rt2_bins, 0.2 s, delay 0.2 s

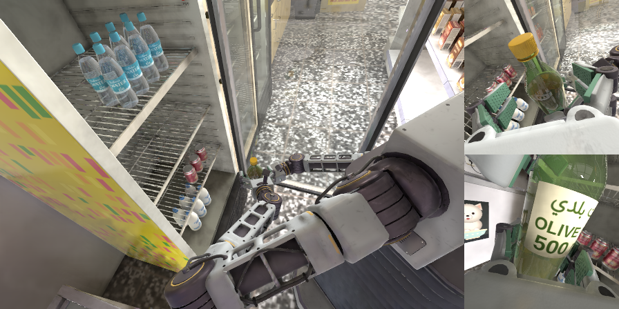R 493 274 837, 13 99 -8, 99 -13 0, 70. L 475 267 930, 87 -26 -41, -31 -95 -5, 108. Camera -35 524 1731, 62 -21 -75, -46 -88 -14

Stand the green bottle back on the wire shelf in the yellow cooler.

0 128 128 128 128 128 128 124 136 126 115 121 115 128 8
